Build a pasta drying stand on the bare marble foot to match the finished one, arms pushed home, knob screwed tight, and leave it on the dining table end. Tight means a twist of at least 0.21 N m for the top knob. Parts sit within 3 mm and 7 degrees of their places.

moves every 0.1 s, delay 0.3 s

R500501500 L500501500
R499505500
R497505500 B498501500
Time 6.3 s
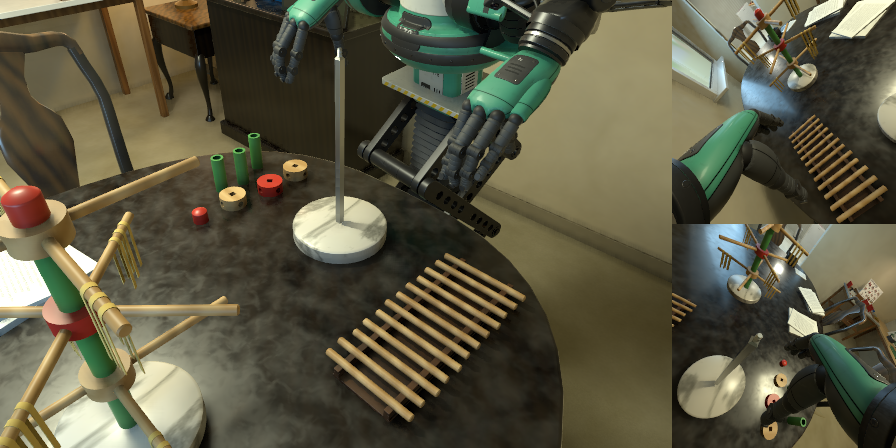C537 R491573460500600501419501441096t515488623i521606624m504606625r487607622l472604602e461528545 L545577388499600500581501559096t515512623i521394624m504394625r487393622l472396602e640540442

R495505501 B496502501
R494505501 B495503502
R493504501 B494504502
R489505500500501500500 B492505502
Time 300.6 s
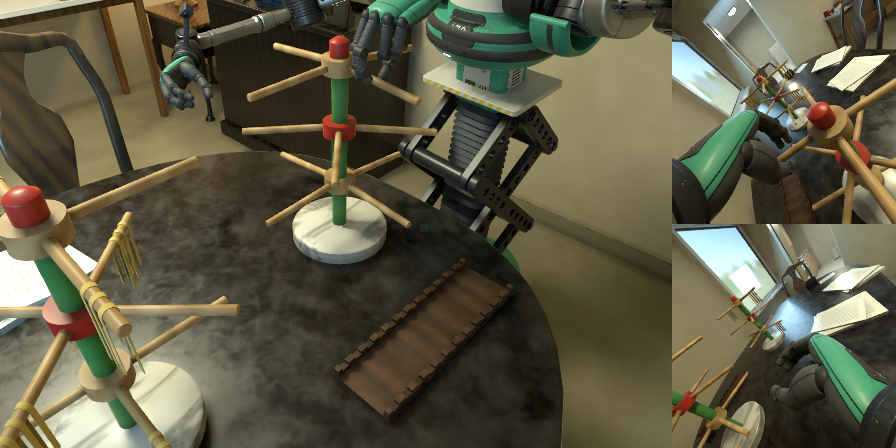C537 R428599489569526432430500429029t515525624i524568626m506568626r490540567l479539559e478583590 L513565431479596482574528561025t514473624i524433626m506433626r490459560l478459554e620540421

R529510488510501510500t500497501i500501500m500501501r500500501l500500501 L517483497507498505500t500502500l500500501
R529510488510500510500t500504499i500497499m500498499r499500500 L527489490511498508500m500499500r500500501l500500501
R530510488510500510500t501513496i499493498m500493497r500500498l500500498 L534498483514497511500
R531510488510500511500t500498500i500502500m500501500r500500501l500499500 L537507480515497511500
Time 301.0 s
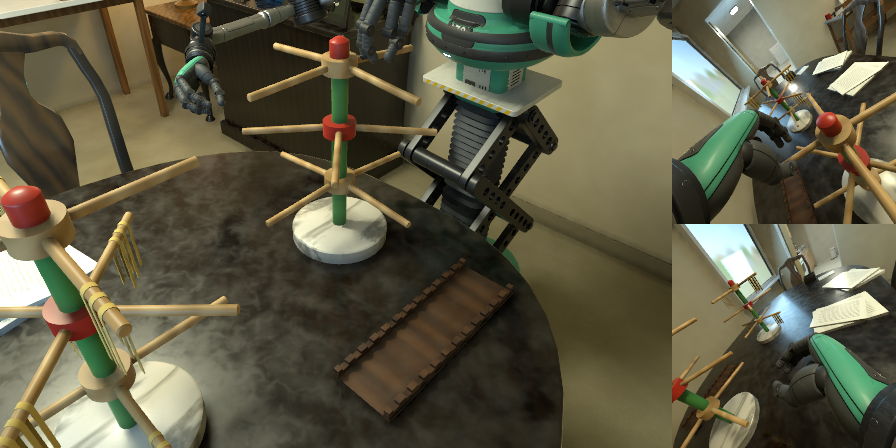C537 R438602485565540435429500429017t515532623i523564625m506564625r490540566l479540559e480583596 L515556432477596485573527562029t515475624i524431626m506432625r490460565l479461559e621538421

R530510488510500511500t499494502i500503502m500503502r500500501 L537516478515497511500
R529511488510500510500t499491503i501504502l500500501 L535522477515497512500
R528511488510500509500 L532526477515497512500
R529512487510500509500e495488493 L530529477514497512500
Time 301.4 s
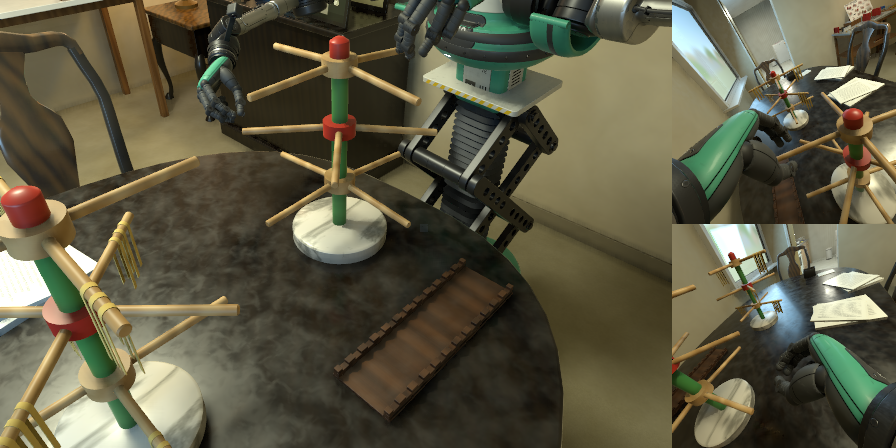C537 R450605480557559443429499429012t516535622i523562624m506562624r490540566l479539559e479578601 L529554425463593502566525571029t515475624i524431626m506431625r490459566l478461559e640546423

R529513486510500510500 L528533477514496512500e540522531
R529513486510500510500 L526536478514496513500e533521531
R528513486510501509500e497501491 L524537479514497513500e527518529
R527511485509501509500e496497480 L523537479514497513500e522514527
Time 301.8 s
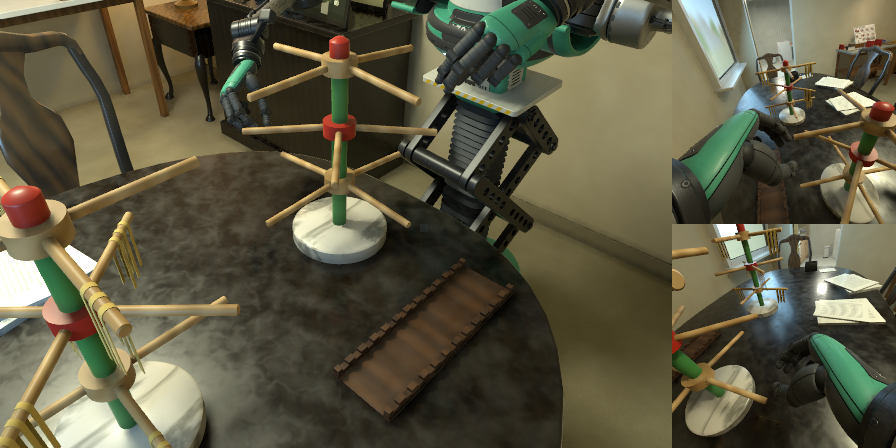C537 R462609475548574452430500429020t515529625i524564626m506565626r490540566l478539560e478573600 L542563416447582519559520578029t515475624i524431626m506431625r490459566l478461559e661557434

R525511485509500509500 L524537479514497513500
R523513487509500508500 L524540479514497513500
R519510488507500507500 L524538478513496513500
R516509489506500507500 L524538478513496513500
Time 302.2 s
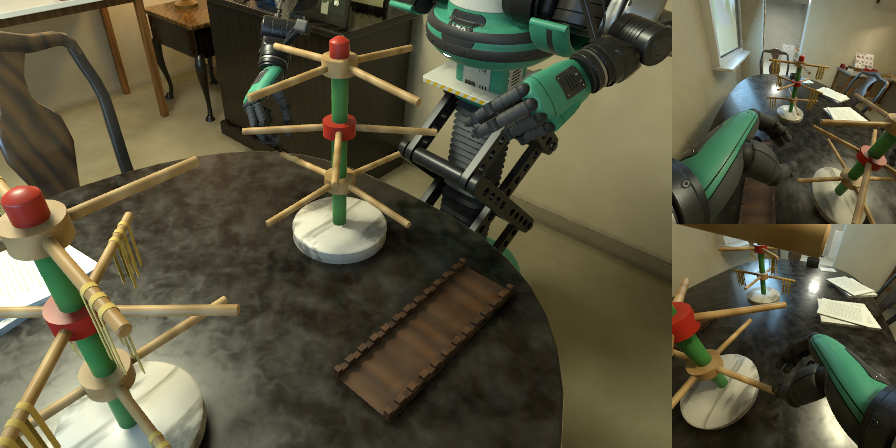C537 R474612470537585463429500429020t515529625i524564626m506564626r490540566l478539560e476572593 L552577407431566531552514584030t515475624i524431626m506431625r490459566l478461559e673564447

R513508490505500506500 L523536480512497513500
R511507492505500505500 L522533482511497512500e497535513
R507506495 L518528485509498510500
L513523489507498508500
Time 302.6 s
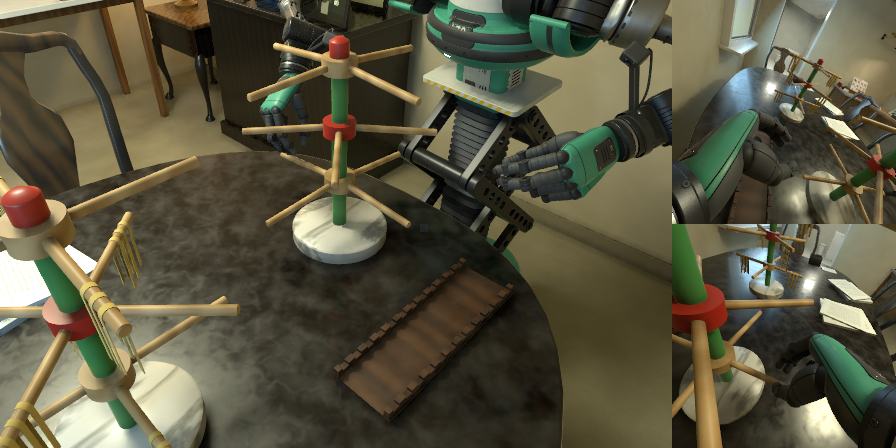C537 R481615465528592472429500429020t515529625i524564626m506564626r490540566l478539560e474572583 L562590398419545538545506589030t515475624i524431626m506431625r490459566l478461559e678571455

R500505500 L507516494504499505500
hold
hold
R501509499
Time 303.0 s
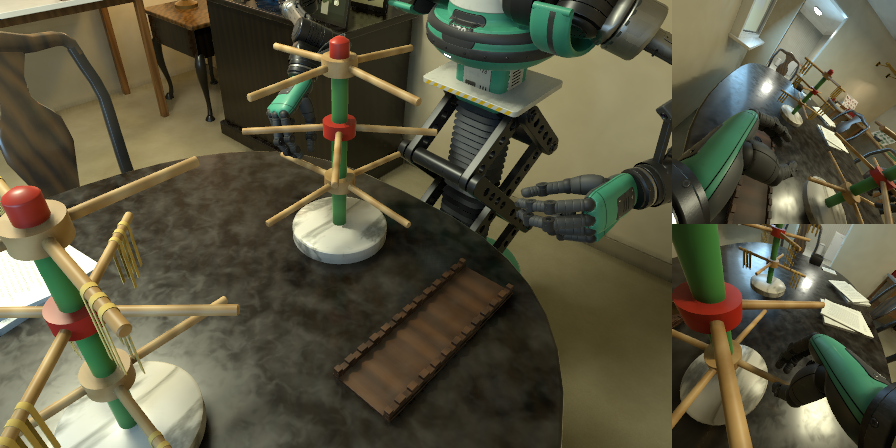C537 R484616463525594475429500429020t515529625i524564626m506564626r490540566l478539560e474572578 L569599392413528540542501591030t515475624i524431626m506431625r490459566l478461559e676584459

R502514497
R503516497
R503516497
R503515498
